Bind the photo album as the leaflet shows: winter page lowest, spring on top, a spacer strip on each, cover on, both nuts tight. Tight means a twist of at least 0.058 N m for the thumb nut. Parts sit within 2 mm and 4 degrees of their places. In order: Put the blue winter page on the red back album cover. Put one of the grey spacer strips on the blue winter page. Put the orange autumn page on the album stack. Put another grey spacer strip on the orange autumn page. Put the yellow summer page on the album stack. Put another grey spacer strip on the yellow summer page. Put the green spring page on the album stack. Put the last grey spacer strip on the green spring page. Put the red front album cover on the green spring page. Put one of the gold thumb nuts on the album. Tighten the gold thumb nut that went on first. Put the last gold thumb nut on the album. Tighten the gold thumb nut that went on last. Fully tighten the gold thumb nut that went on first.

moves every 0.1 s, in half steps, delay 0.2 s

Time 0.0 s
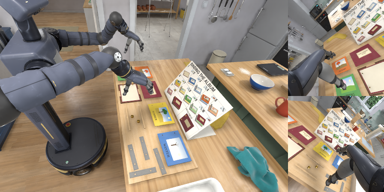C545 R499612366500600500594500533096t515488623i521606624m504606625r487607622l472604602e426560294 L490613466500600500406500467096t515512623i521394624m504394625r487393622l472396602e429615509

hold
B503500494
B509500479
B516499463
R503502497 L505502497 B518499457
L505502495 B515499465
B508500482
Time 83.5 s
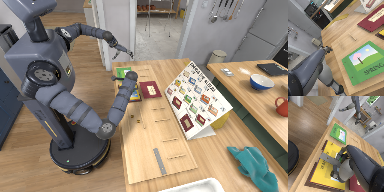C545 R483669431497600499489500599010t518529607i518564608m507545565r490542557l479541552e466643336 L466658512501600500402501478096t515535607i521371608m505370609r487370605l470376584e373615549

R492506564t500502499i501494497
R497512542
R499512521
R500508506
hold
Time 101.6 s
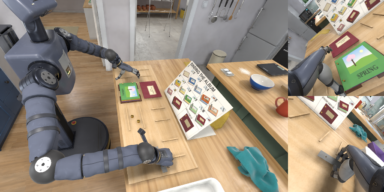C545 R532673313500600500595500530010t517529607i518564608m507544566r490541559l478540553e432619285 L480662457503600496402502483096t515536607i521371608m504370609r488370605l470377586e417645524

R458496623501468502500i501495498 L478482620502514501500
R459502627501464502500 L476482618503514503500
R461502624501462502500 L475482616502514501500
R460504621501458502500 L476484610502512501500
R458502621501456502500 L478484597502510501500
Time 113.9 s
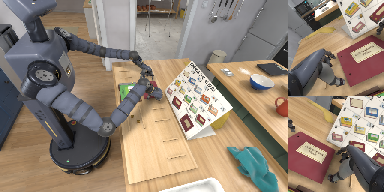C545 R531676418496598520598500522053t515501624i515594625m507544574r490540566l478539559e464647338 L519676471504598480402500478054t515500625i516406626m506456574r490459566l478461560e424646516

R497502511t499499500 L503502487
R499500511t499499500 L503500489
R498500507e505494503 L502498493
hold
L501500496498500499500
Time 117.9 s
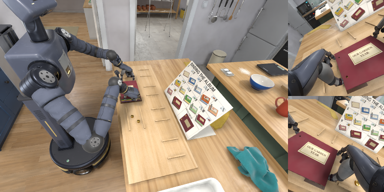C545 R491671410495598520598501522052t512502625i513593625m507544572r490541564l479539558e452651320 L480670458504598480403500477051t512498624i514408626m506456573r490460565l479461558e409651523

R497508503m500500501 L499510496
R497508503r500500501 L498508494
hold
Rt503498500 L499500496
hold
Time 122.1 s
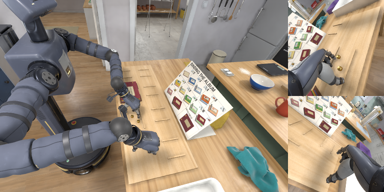C545 R512643312500600500598500522062t515494625i515599625m507544574r490541566l478539560e414591277 L493674378500600500410500543045t515494625i515410626m506456574r490460566l478461559e453627469

L501512502t500490500i500509500
L502512499t500490500i500510500
Li500511500
Li500506499
Lt501490499i500506499
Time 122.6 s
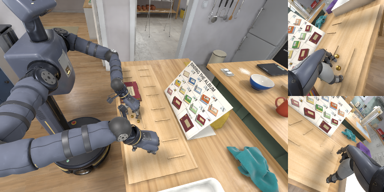C545 R512642313500600500598500522062t515494625i515599625m507544574r490541566l478539560e414591277 L493676378499600499410500544032t514487625i515425626m506456574r490460566l478461559e452628468

Lt501489499
Lt501499499i500501500
Lt501493499i500506499m500500498r500500498l501500499
Lt501490499i501509499m500500497r500500497l501499497
Lt501493500i500505499m500500497
L501510504t501492500i500502500m500500497r500500497l501500497
L499510504t501491500i500501500m500500497r500500497l500500498
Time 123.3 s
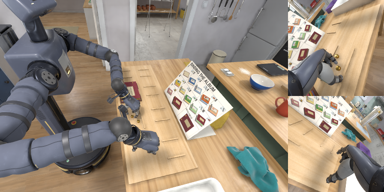C545 R512642313500600500598500522062t515494625i515599625m507544574r490541566l478539560e414591277 L493676378499600500410499544026t514487624i516436624m506456572r490460564l479461558e452628468

Lm500500497l500500498
Li500502500m500500497r500499498l500499498
L502510501t501492499i500502500r500499498
Lt501491499l500499499
Li500502500r500499499
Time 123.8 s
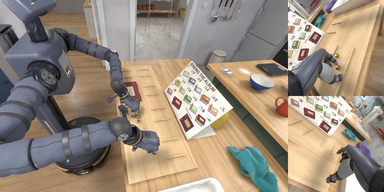C545 R512642313500600500598500522062t515494625i515599625m507544574r490541566l478539560e414591277 L493676378499600500410499544022t515484624i516438624m507456568r490460561l479460555e452628469

hold
Lt501491499i500502499
hold
hold
Li500501500
L504508499
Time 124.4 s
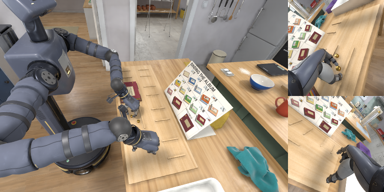C545 R512642313500600500598500522062t515494625i515599625m507544574r490541566l478539560e414591277 L493676378499600500410500544017t515481624i516441624m507456567r490459559l478459554e452628469

hold
hold
Lt500494500
Li500501500
Lt500494500
L502508501t500494499
Lt501493499i500502500
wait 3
Lt500494500i500501500
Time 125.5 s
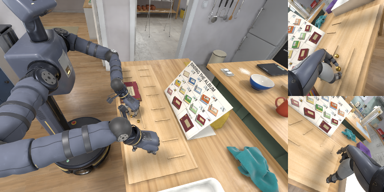C545 R512642313500600500598500522062t515494625i515599625m507544574r490541566l478539560e414591277 L493676378500600500410500544012t515477624i516443624m507456567r490459559l478459554e452628468

hold
Li500502500
Lt500494499i500502500
Lt500493499i500503500
hold
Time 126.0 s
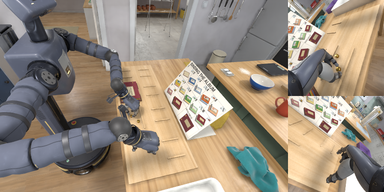C545 R512642313500600500598500522062t515494625i515599625m507544574r490541566l478539560e414591277 L493676378500600499410500544010t515476624i516444624m507456567r490459559l478459554e452628469

Lt500496499i500503499
L499500502t500497499i500502499
L500494500500504500500t500499500i500501500
L502488499500512500500t500502500i500499500
L502488499500520500500t500503500i500497500
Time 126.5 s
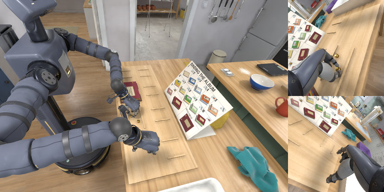C545 R512642312500600500598500522062t515494625i515599625m507544574r490541566l478539560e414591277 L493676378500600500410500544006t515472624i516445624m507456567r490459559l478459554e452628469

L501490502500526500500t500507500i499489500m500500502r500500501l500500501
L501492502500530500500t500504501i499488501r500501504l500502503
L502494501500526500500t500501501i499490501m500500502r500501505
L502496499500516500500i499494501m500500502r500501505l501501503
Lm500500502r500500502
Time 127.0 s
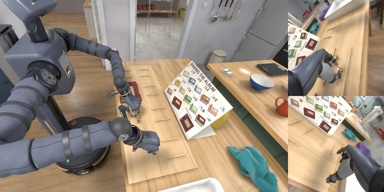C545 R512643313500600500598500522062t515494625i515599625m507544574r490541566l478539560e414591277 L494674378500600500423500563017t515477624i516434625m507456568r490460562l478461556e453626472

Lm500500502r500500502l500500502
Lm500500502l500500502
L499502502m500500502
L494510508m500500502
L490518511m499500502
L492520508m499500502
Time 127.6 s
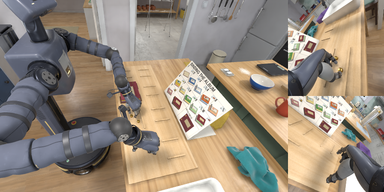C545 R512643312500600500598500522062t515494625i515599625m507544574r490541566l478539560e414591277 L493674379500600500424500565017t515476625i515431626m507457572r490460566l479461559e453626473

L497516503e499502504
L500508500
Lm500500501
hold
hold
